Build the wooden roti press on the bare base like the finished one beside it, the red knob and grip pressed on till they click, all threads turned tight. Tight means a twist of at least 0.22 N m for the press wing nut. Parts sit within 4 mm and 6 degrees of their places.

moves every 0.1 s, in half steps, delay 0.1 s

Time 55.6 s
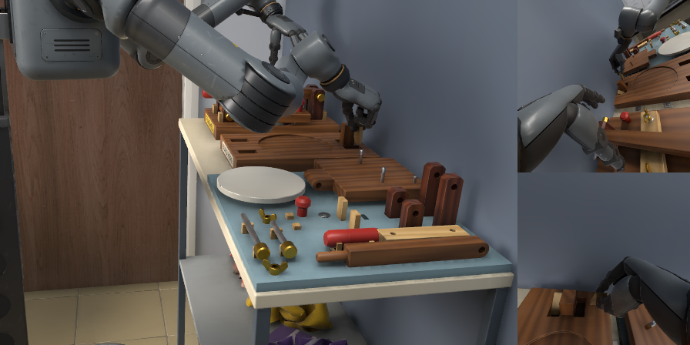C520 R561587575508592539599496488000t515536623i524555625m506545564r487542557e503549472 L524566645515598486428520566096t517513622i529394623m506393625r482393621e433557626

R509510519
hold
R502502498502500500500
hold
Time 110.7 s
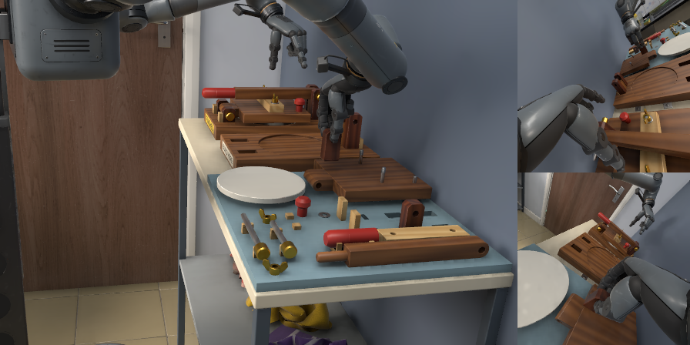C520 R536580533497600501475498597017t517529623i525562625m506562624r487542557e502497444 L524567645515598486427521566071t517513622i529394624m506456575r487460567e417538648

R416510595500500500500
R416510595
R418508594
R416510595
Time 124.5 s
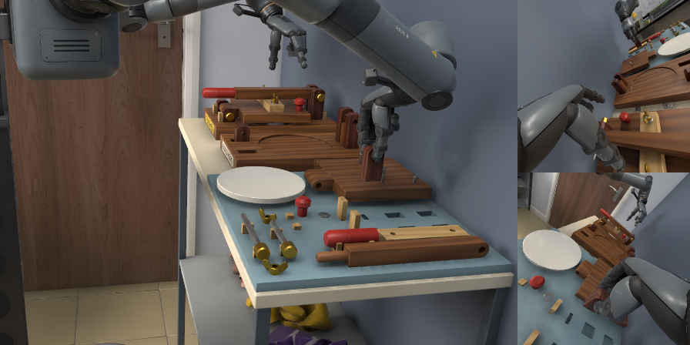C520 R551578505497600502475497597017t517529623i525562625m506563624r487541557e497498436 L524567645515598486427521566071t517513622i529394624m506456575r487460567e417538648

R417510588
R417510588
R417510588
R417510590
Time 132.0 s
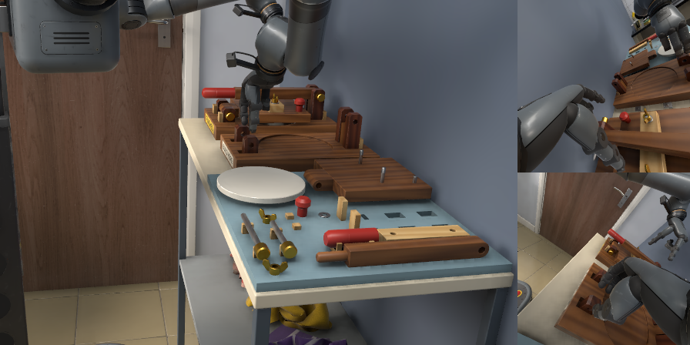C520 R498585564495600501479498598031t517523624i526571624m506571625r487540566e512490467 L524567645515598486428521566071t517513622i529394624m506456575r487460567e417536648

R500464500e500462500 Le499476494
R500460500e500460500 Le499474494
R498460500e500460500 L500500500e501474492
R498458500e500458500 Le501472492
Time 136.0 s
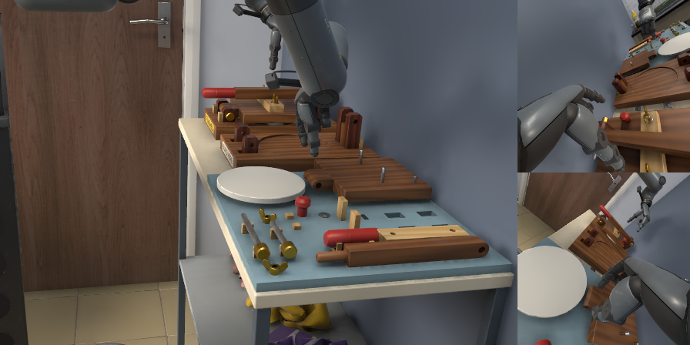C520 R529582513515599506491496600022t517520624i526572625m506544575r487540566e490481429 L524567645515598486428521566071t517513622i529394624m506456575r487460567e418519643

R549538415502506489500
R538530435502504489500
R527520455501504492500m500500501
R513510478
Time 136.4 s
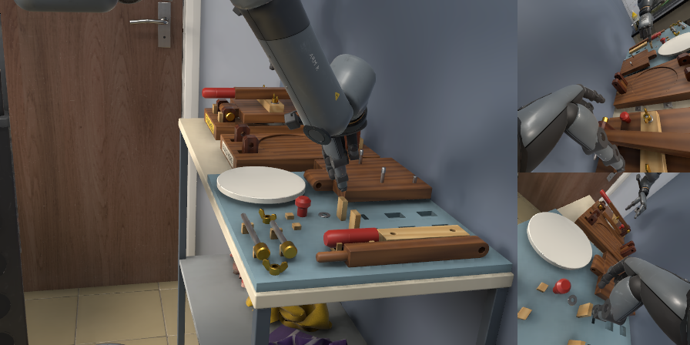C520 R539590495522597507495494600019t517522624i526571625m506544574r487540566e484486424 L524567645515598486428521566071t517513622i529394624m506456575r487460567e418519643

R503502493
hold
hold
hold
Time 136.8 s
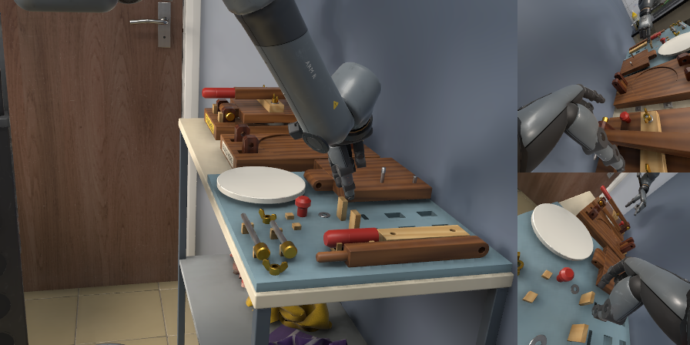C520 R541591492524597507496494600019t517521624i526571625m506544575r487540566e483487424 L524567645515598486428521566071t517513622i529394624m506456575r487460567e418519643

hold
hold
R500512502
R500524502
R498528500
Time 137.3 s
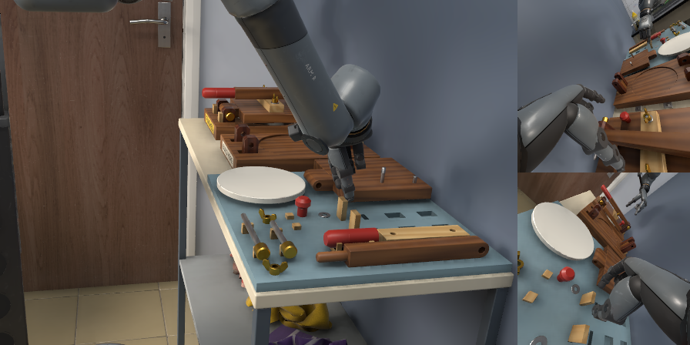C520 R541593493524597507496494600019t517521624i526571625m506544575r487540566e484488424 L524567645515598486428521566071t517513622i529394624m506456575r487460567e418519643

R500526500t500504500i500497500
R498520500t500506500i499495500
R500512500t500506500
Rt500505500i499495500
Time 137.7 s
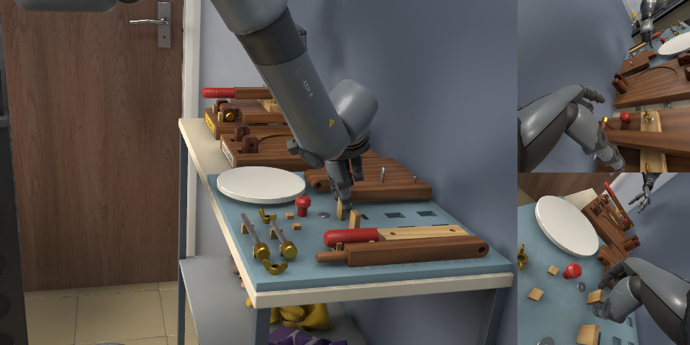C520 R541598492524597507496494600014t517525624i525567625m506544575r487540566e484492425 L524567645515598486428521566071t517513622i529394624m506456575r487460567e418519643

Rt500505500i499495500
R500500500t500505500i499495500
Rt500501500i500498500
Rt501507498i499493498m500500498r500500499
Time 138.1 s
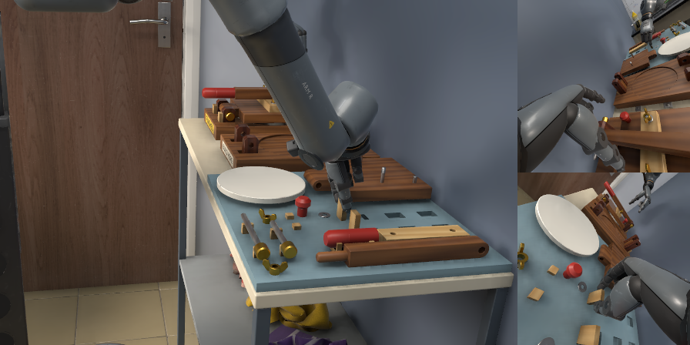C520 R541598493524597507496494600008t516529624i525564626m506544575r487540566e484493425 L524567645515598486428521566071t517513622i529394624m506456575r487460567e418519643

Rt502513496i499487495m500500497r500500497
Rt502518494i498483493
Rm500500497r500500497
R500496500t503518495i499483494m500500497r500500497
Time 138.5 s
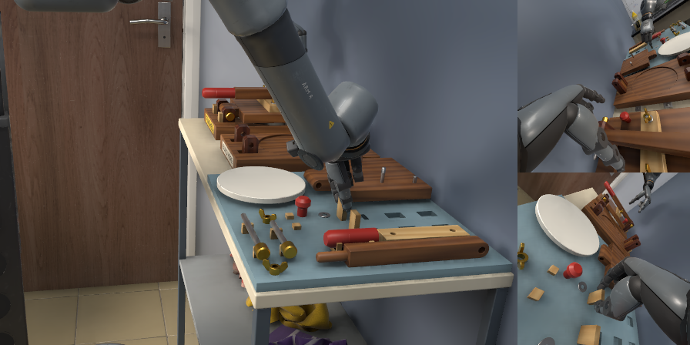C520 R541598493524597507496494600006t515531623i525562625m506544573r487540564e484493425 L524567645515598486428521566071t517513622i529394624m506456575r487460567e418519643

R500480500t504517495m500500497
R499462504m500500497r500500497
R488452526502500500500
R478452552504500499500m500500497r500501497
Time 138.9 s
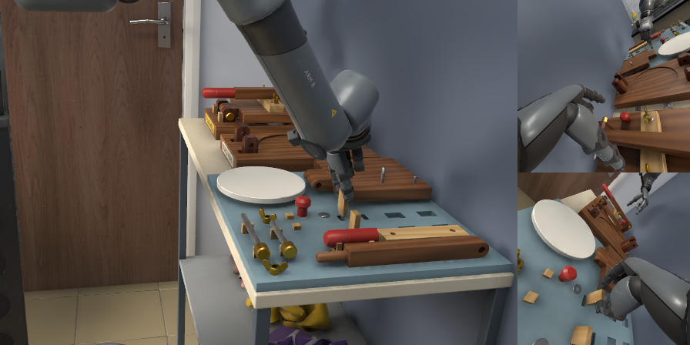C520 R541593493524597507497494600005t515531623i525562625m506544569r487540560e484490424 L524567645515598486428521566071t517513622i529394624m506456575r487460567e418519643

R468456580506498499500
R461464597508500499500m500500497r500501498
R458468606508500497500
R457470608510500496500t505517495m500500497r500501499
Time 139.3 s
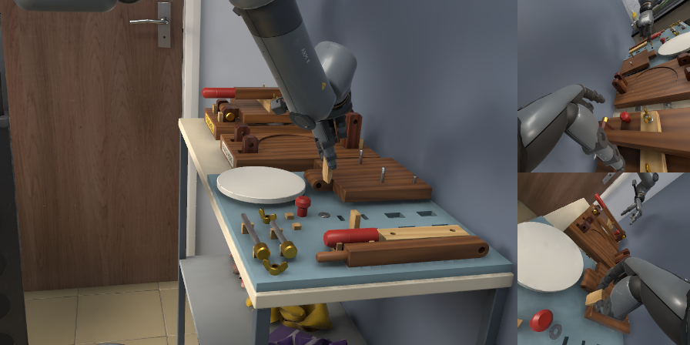C520 R534584511525596511496489599005t515531623i525562625m506544566r487541558e485486425 L524567645515598486428521566071t517513622i529394624m506456575r487460567e418519643

R454470607510500498500
R450470603508500499500
R446470602508500497500
R439470599510500496500 L500500500
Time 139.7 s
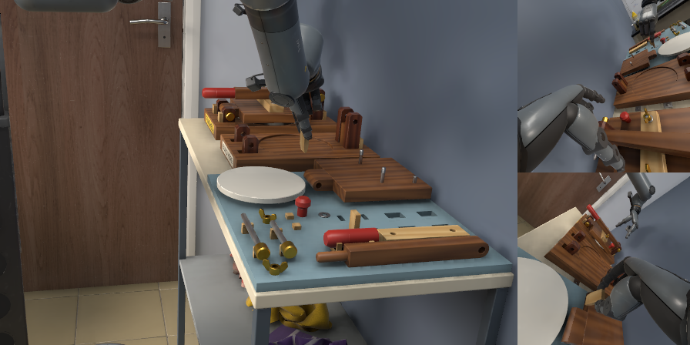C520 R524577535527595517496483599006t515531623i525562625m506544563r487542557e492487431 L524567645515598486428521566071t517513622i529394624m506456575r487460567e418519643

R432472594508500497500
R427472589508500497500
R425472587508500499500
R423472585508500499500
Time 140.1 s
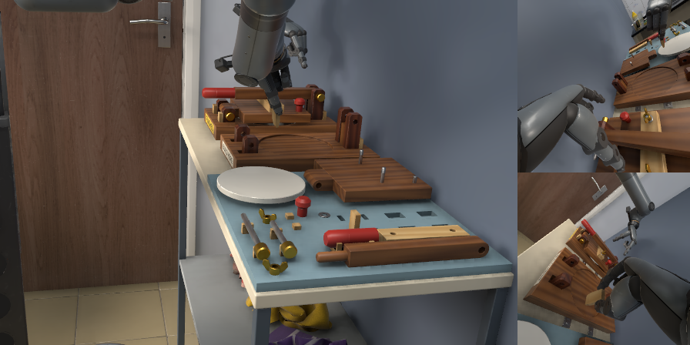C520 R509571555529593523496478597006t515531623i525562625m506544563r486542557e500491440 L524567645515598486428521566071t517513622i529394624m506456575r487460567e418519643

R421476586508500497500
R423484585508500497500e527550577
R432514578508500497500e514564577
R443548564508500497500e497578567
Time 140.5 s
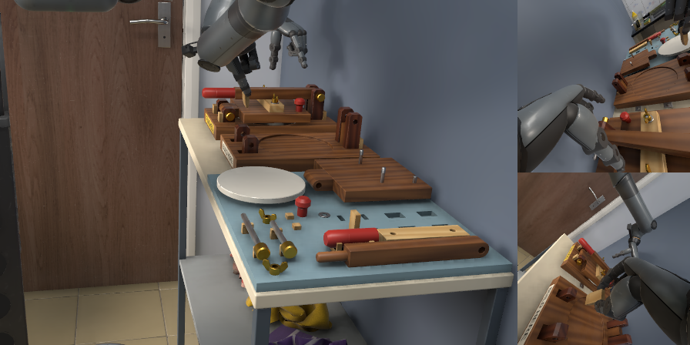C520 R493566574531591528496472596006t515531623i525562625m506544563r486542557e506500454 L524566645515598486428521566071t517513622i529394624m506456575r487460567e418519643

R465576536
R488586512
R498574498
R501552496
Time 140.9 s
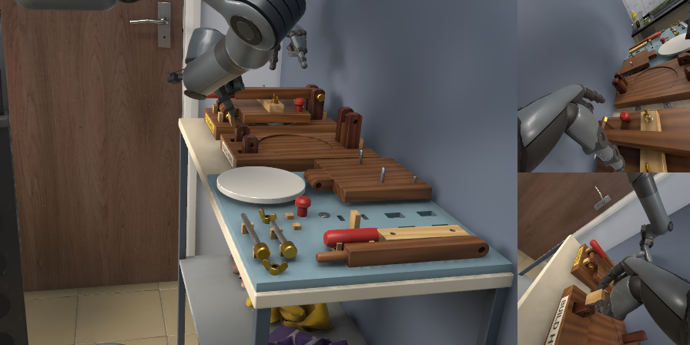C520 R486582581532590530496470595006t515531623i525562625m506544563r486542557e503516464 L524567646515598486428521566071t517513622i529394624m506456575r487460567e418519643

R502526498
Rt506517495m500501500r500501499
hold
R500500500
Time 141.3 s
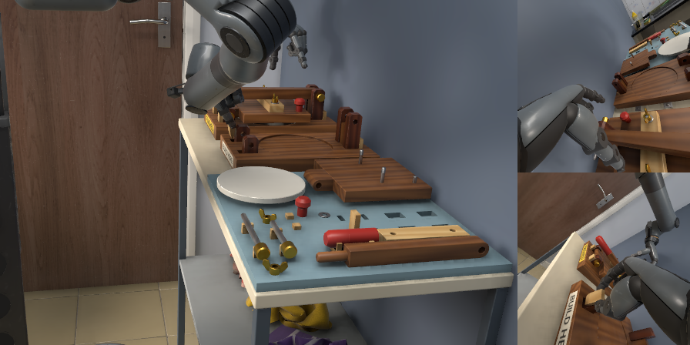C520 R487587581532590530496470595006t516531623i525562625m506545563r486543556e500521463 L524567645515598486428521566071t517513622i529394624m506456575r487460567e418519643

hold
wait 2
R500500500
R504502501500502502500
R507504503501506504500
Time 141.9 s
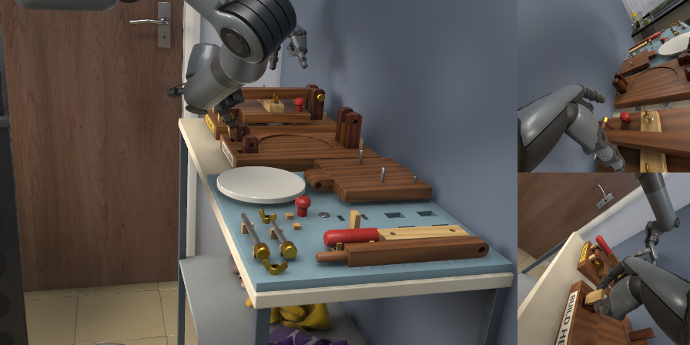C520 R487587581532590530496470595006t517531624i525562625m506545563r486543556e500521463 L524567645515598486428521566071t517513622i529394624m506456575r487460567e418519643

R509506503501506504500
R507506503500504502500
R504506501
R500506500
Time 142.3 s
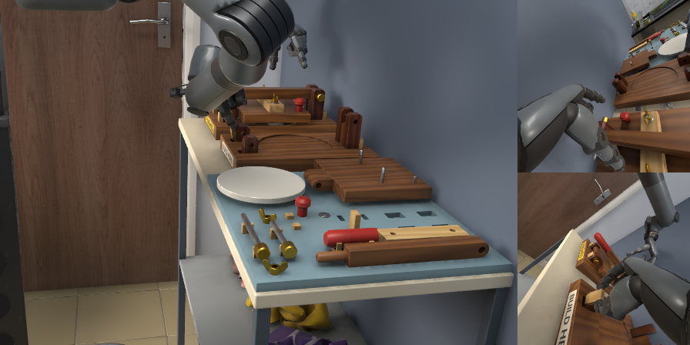C520 R488588581531591529500469595006t517531624i525562625m506545563r486543556e500522464 L524567645515598486428521566071t517513622i529394624m506456575r487460567e418519643

R500506498
hold
R501502494e504494497
R501502494498500500500
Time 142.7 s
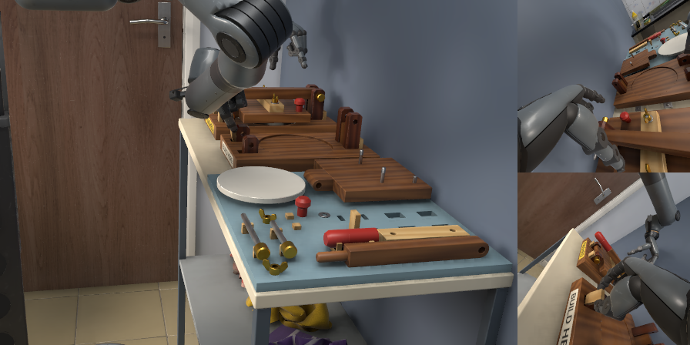C520 R488589581531591529500469595006t517531624i525562625m506545563r486543556e499522464 L524567645515598486428521566071t517513622i529394624m506456575r487460567e418519643

R502504500494500503500
R501504506490500504500t503517494
R501504506488498502500
R501504506488498502500
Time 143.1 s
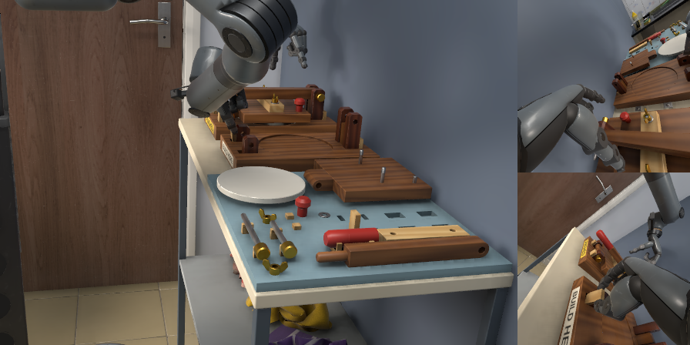C520 R488590581529592526501473596006t517531624i525562625m506545563r486543556e501520466 L524567645515598486428521566071t517513622i529394624m506456575r487460567e418519643

R501504506488500502500
R501504506488500502500
R501504506488500504500
R501504506488500504500
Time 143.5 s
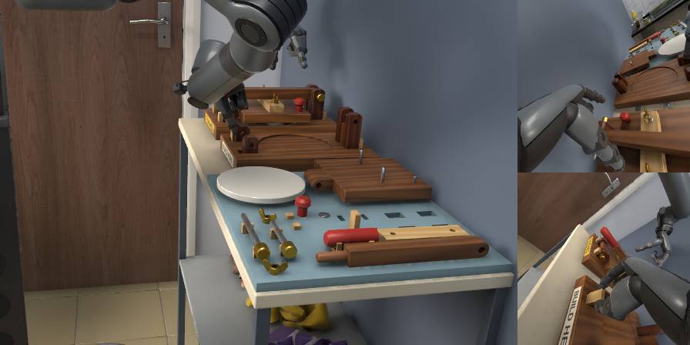C520 R488591582528594518500482598006t516531623i525563625m506545563r486543556e505517471 L524567645515598486428521566071t517513622i529394624m506456575r487460567e418519643

R501506504492500503500
R500508502494500503500
R500510502494500503500
R500510502494500503500
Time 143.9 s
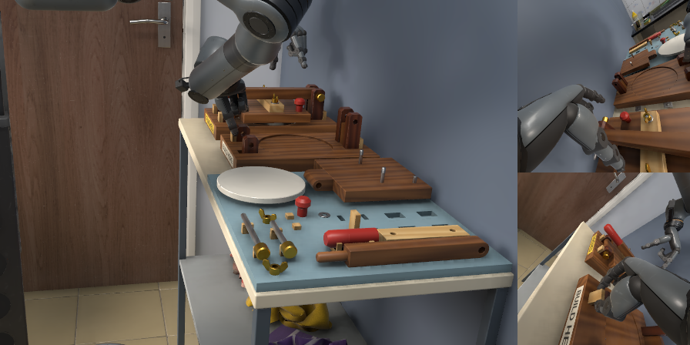C520 R488593583525596512500488599006t516531623i525563625m506545563r486543556e507515475 L524567646515598486428521566071t517513622i529394624m506456575r487460567e418519643

R500510502494500503500
R500510502494500501500
R500510502494498503500
R500506502
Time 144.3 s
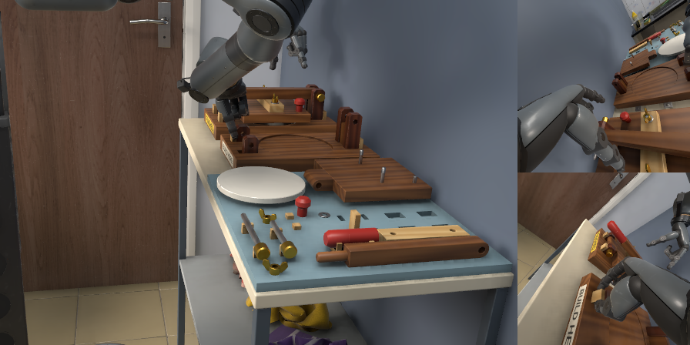C520 R488595583523597508500492600006t516531623i525563625m506545563r486543556e507514478 L524567645515598486428521566071t517513622i529394624m506456575r487460567e418519643

hold
hold
Rt503513497i499486496
R500502500t501504499i500495499
Rt500499500i500501500
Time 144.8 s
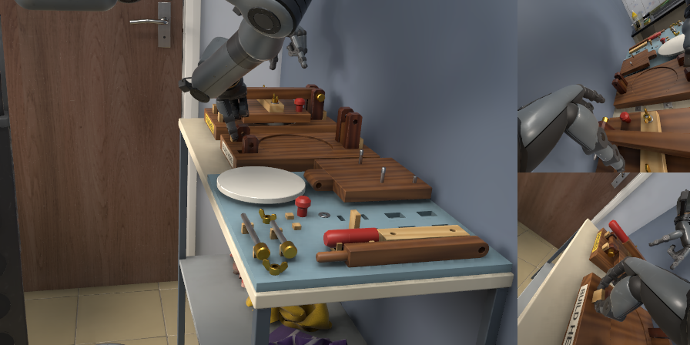C520 R488596583522597507499493600007t516530623i525562625m506545563r486543556e508513479 L524567645515598486428521566071t517513622i529394624m506456575r487460567e418519643

Rt500499500
Rt500499500i500502500
R500500500t500498500i500502500
Rt501495500i501506500m500500502r500499502
Rt501494500m500499505r500498505
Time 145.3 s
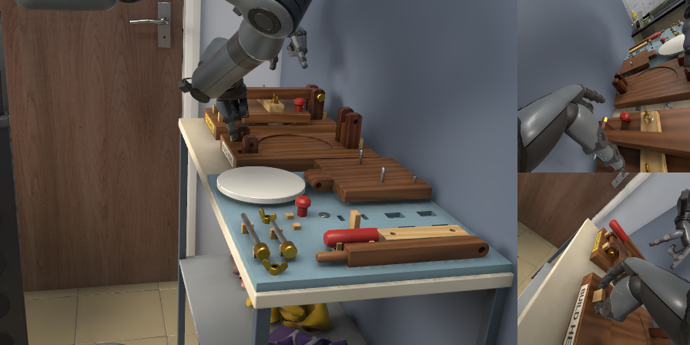C520 R488596583522597506500494600010t516528623i525565625m506545563r486543556e508513479 L524567645515598486428521566071t517513622i529394624m506456575r487460567e418519643

Rm500500506r500497506
R500496500m500500506r500498507
R500480500m500500506r500499505
R500462498m500499505r500500504e514470500
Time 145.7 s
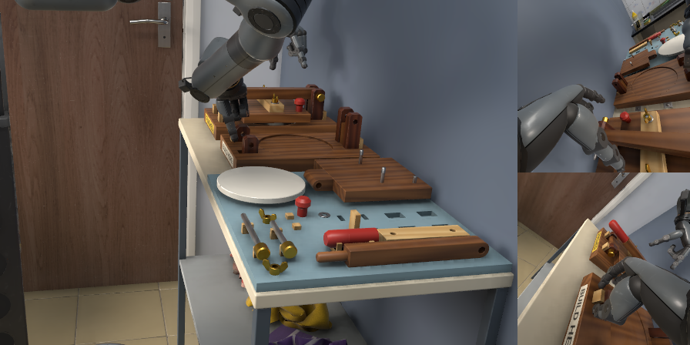C520 R488596583522597506500493600018t517523623i526570625m506545569r487540562e508513479 L524567645515598486428521566071t517513622i529394624m506456575r487460567e418519643

R503440493
R509428482t500499500i500501500m500500502
R528446449m500500501r500500501
R547476413500498500500e498450413
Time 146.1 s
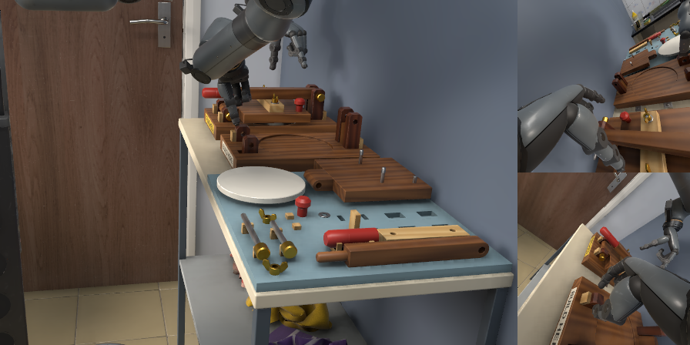C520 R490584581522597507500493600018t517522623i526570625m506544574r487540566e511505477 L524567646515598486428521566071t517513622i529394624m506456575r487460567e418519643

R556498394e486454399
R555508392
R554514394
R556512396
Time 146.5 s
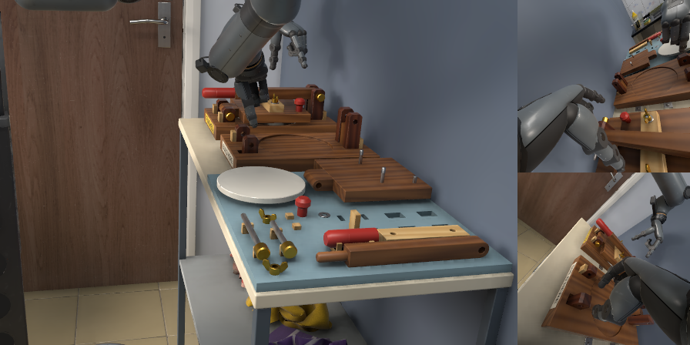C520 R500582561522597507499493600019t517522623i526571625m506544575r487540567e508495456 L524567645515598486428521566071t517513622i529394624m506456575r487460567e418519643

R556510396498498500500
R556512396
R556512396
R556512396
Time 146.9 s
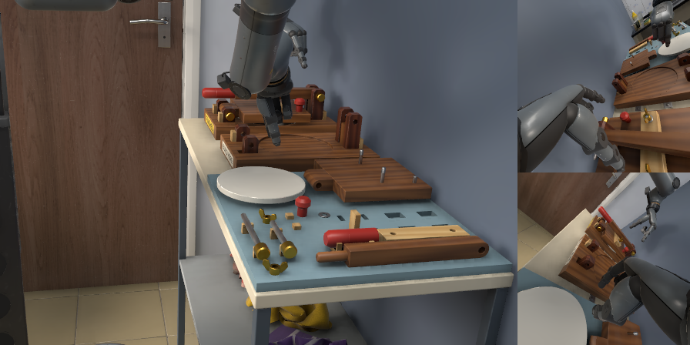C520 R512584538522597507498494600019t517522623i526571625m506544575r487540567e499488438 L524567645515598486428521566071t517513622i529394624m506456575r487460567e418519643

R558512395
R556512396
R556510396500498498500
R556510396
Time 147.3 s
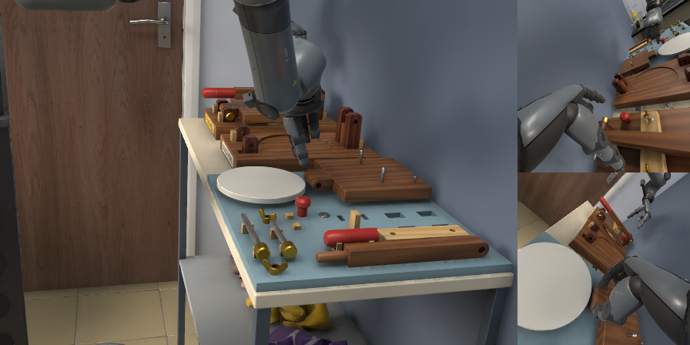C520 R525587516522597507498494600019t517522623i526571625m506544575r487540567e489484428 L524567645515598486428521566071t517513622i529394624m506456575r487460567e418519643

R554512396
R554510398
R552508407
R546508420
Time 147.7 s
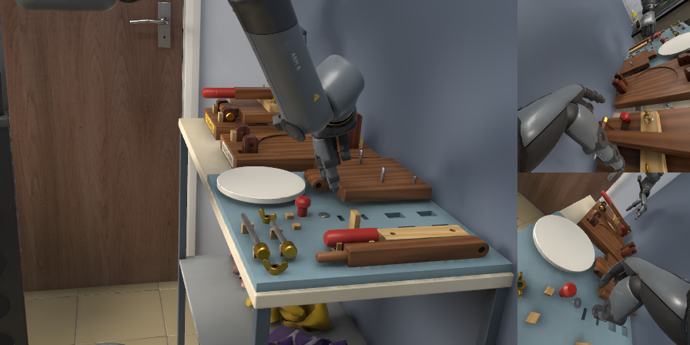C520 R536590493523597507496494600019t517522623i526571625m506544575r487540567e483483423 L524567645515598486428521566071t517513622i529394624m506456575r487460567e418519643

R533508438
R524504458
R513502478498498498500
hold
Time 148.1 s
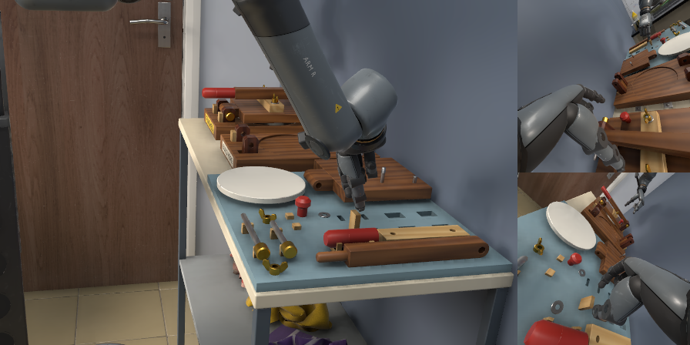C520 R544591479523597507497493600019t517522623i526571625m506544575r487540567e483483423 L524567645515598486428521566071t517513622i529394624m506456575r487460567e418519643

R498500500500500500500
hold
hold
hold
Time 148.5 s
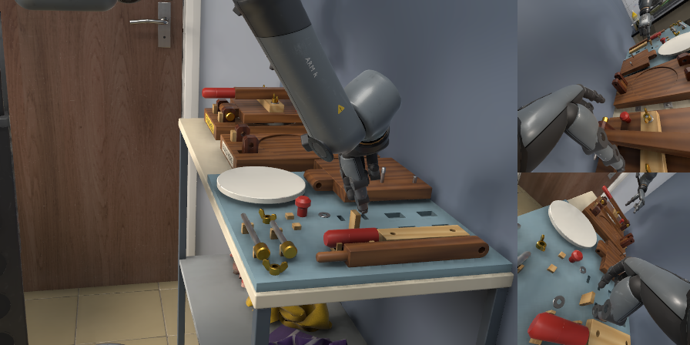C520 R545591478523597507496494600019t517522623i526571625m506544575r487540567e483483423 L524567645515598486428521566071t517513622i529394624m506456575r487460567e418519643

hold
R500512500
R500524502
R498528502
R500524500t500503500i499496500
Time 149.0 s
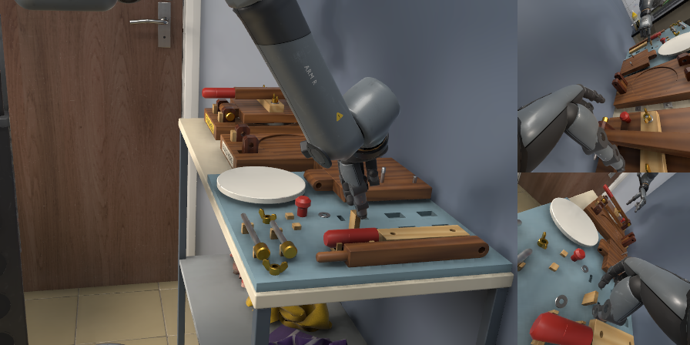C520 R545595478523597507496494600019t517522623i526571625m506544575r487540567e483485424 L524567645515598486428521566071t517513622i529394624m506456575r487460567e418519643

R500518500500502500500t500505500i499494500
R500512502i499494500
Rt500504500i499494499
Rt500504500i499494499
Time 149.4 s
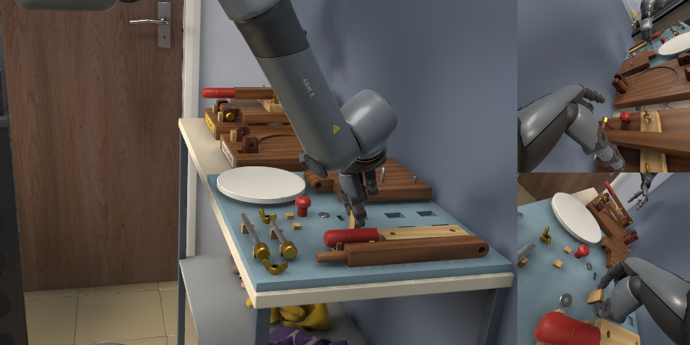C520 R545598479523597507497494600012t517526623i525565625m506544575r487540567e484489424 L524567645515598486428521566071t517513622i529394624m506456575r487460567e418519643

Ri499494500
Rt500499500i500500501
Rt501505499i500495498m500500499r500500499
Rt501512497i499488495m500500497r500500497
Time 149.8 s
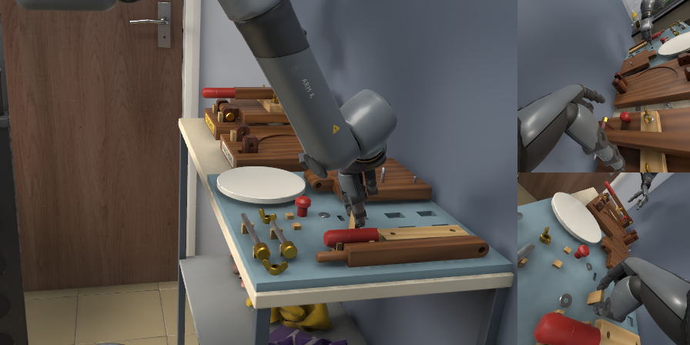C520 R545598479523597507497494600010t516527624i525563626m506544575r487540567e484489424 L524567645515598486428521566071t517513622i529394624m506456575r487460567e418519643

Rt502517495i499485493
Rm500500497r500500497
R500496500t503517495i499485494m500500497r500500497
R500480500i499485495m500500497r500500497
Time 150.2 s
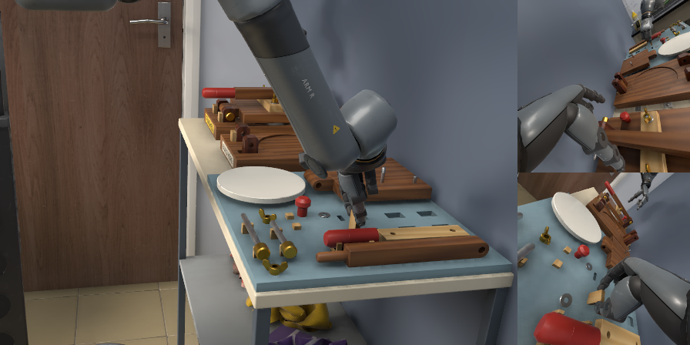C520 R545598479523597507497494600006t515529623i525561624m506544571r487540563e484489424 L524567645515598486428521566071t517513622i529394624m506456575r487460567e418519643

R500460500m500500497r500500497
R498436500t504515496m500500497r500500497
R489420508
R460430529502500500500i499484494m500500497r500501497
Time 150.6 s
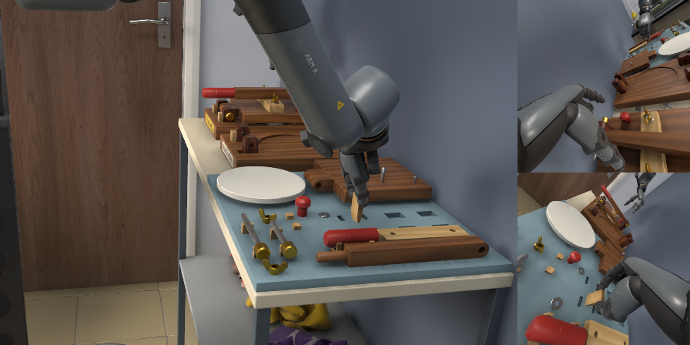C520 R544588479523597506497494600006t515530623i525561624m506544568r487540560e483482423 L524567645515598486428521566071t517513622i529394624m506456575r487460567e418519643

R429452552506500499500
R409480565508500497500
R409498565508500497500t505516496m500501498r500501499
R427506550506500499500
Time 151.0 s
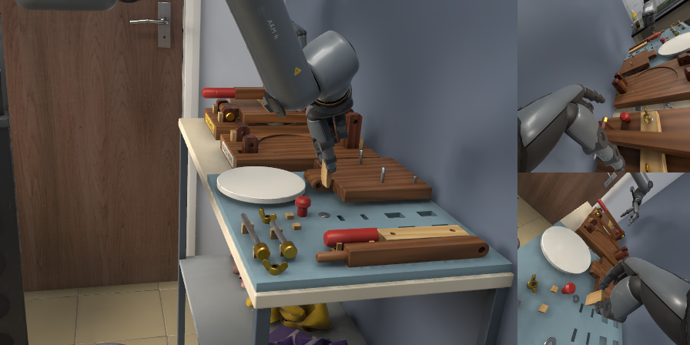C520 R529579490525596510497490599006t515529623i525561624m506544565r487541557e477471420 L524567645515598486428521566071t517513622i529394624m506456575r487460567e418519643

R449506535
R460506529504500499500
R460504529
R454504532502498500500
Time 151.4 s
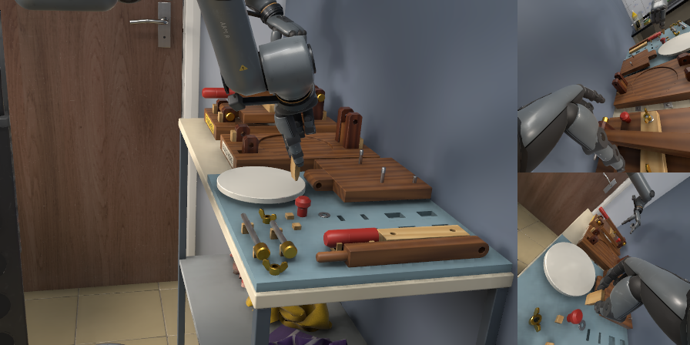C520 R518580499525596513497487599007t516529623i525561624m506545564r487542557e474472419 L524567645515598486428521566071t517513622i529394624m506456575r487460567e418519643

R444506543504498499500
R436508553506500497500
R433508563506502497500
R434508582508502497500
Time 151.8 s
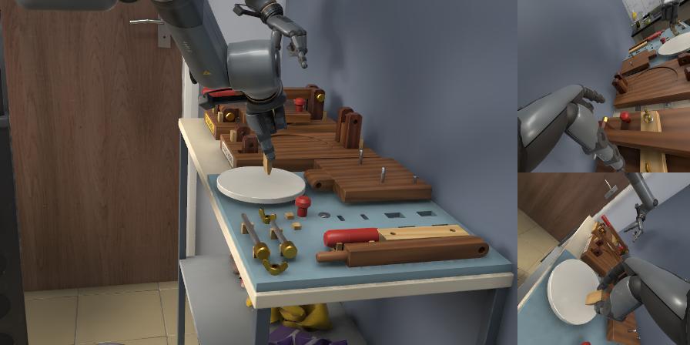C520 R506581509527595516497484599007t516529623i525561624m506545564r487542557e465485414 L524567645515598486428521566071t517513622i529394624m506456575r487460567e418519643

R443510598510500496500
R457510612510500498500
R471512618510500498500
R481512619510500498500
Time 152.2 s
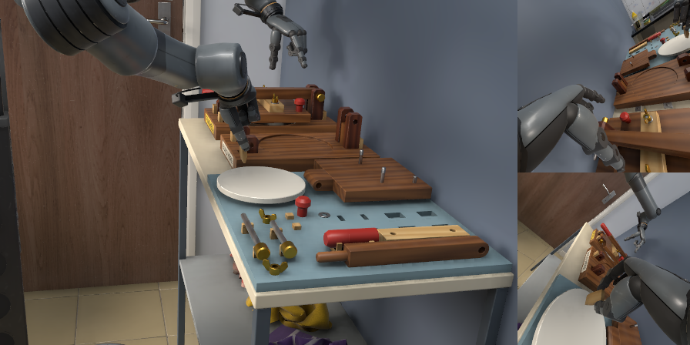C520 R496582530529593522498478598007t516529623i525561624m506545564r487542557e452514417 L524566645515598486428521566071t517513622i529394624m506456575r487460567e418519643

R484510614510500498500
R486508604510500496500
R487510585508500497500
R491512558
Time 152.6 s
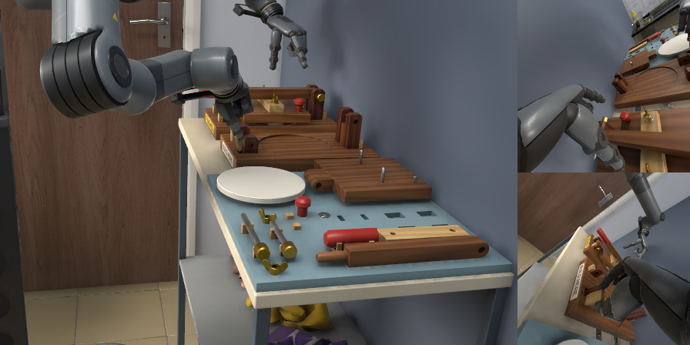C520 R493585554532591527497472596007t516529623i525561624m506545564r487542557e449537434 L524567645515598486428521566071t517513622i529394624m506456575r487460567e418519643

R495512533504500499500
hold
R500502502
hold
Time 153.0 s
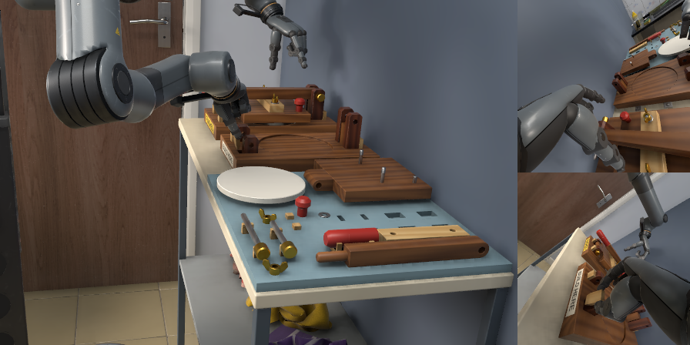C520 R492587560532590529497470595007t516529623i525561624m506545564r487542557e448543441 L524567646515598486428521566071t517513622i529394624m506456575r487460567e418519643

hold
hold
hold
R500500498
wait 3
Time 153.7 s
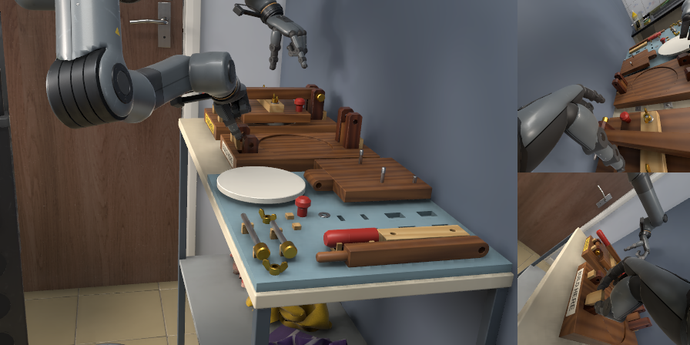C520 R492587560532590529497470595007t516529623i525561624m506545564r487542557e448543441 L524567645515598486428521566071t517513622i529394624m506456575r487460567e418519643

R502500500
R504502501498502502500
R506502501498506502500t506516495r500501500e488508512
R506502501498506502500e484510513
R506502501498506502500e488508512
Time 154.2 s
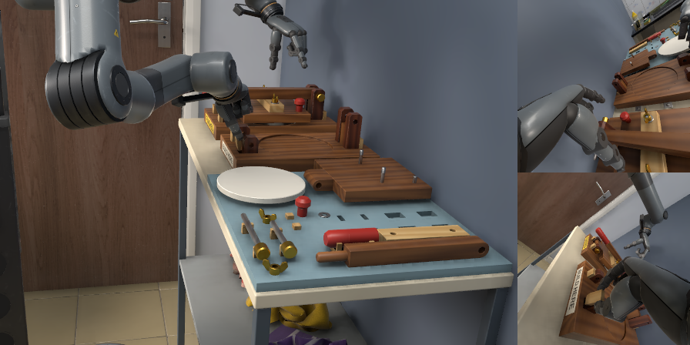C520 R493587560532591528500471596007t517529623i525561624m506545564r486543557e447544442 L524567645515598486428521566071t517513622i529394624m506456575r487460567e418519643

R506502501498506502500e492508511
R506502501498506500500e493506509
R504504501t503516495e497504505
R500506502e498502502
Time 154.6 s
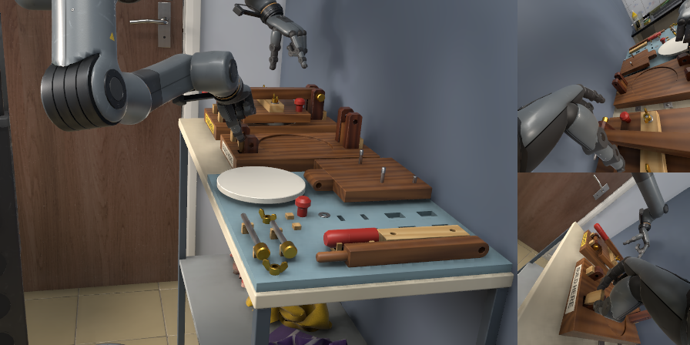C520 R495588560532592525505472596007t518529623i525561625m506545564r486543557e445545445 L524567645515598486428521566071t517513622i529394624m506456575r487460567e418519643

R500506500e498502500
R500504498
R501504494
R503502493
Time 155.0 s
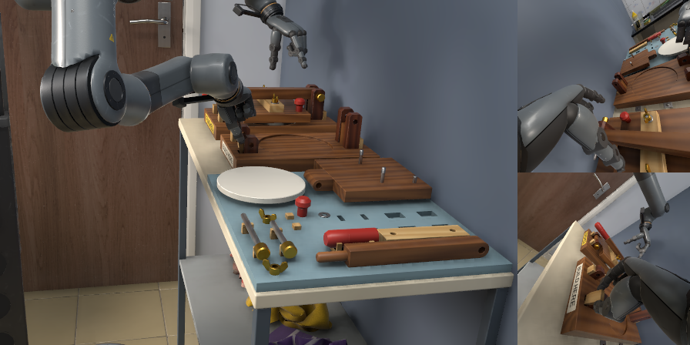C520 R495589560532591525505472596007t517529623i525561625m506545564r486543557e445546445 L524567645515598486428521566071t517513622i529394624m506456575r487460567e418519643

R502504500496500503500
R501504504490498504500
R501506506488498502500
R501504506488500502500
